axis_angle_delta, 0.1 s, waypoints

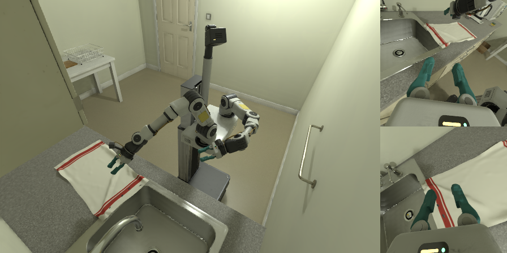R -177 -694 1071, -31 -76 -57, -93 37 0, 30. L 156 -417 1113, -72 -60 -35, -65 76 4, 36. Camera 415 -995 1837, -38 66 -65, 85 52 3

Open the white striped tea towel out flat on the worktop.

right position: 0.0 0.0 0.0; rotation: 0.71 -0.38 0.59 0.2
left position: -0.1 -0.1 -0.1; rotation: 0.84 -0.30 -0.46 0.1
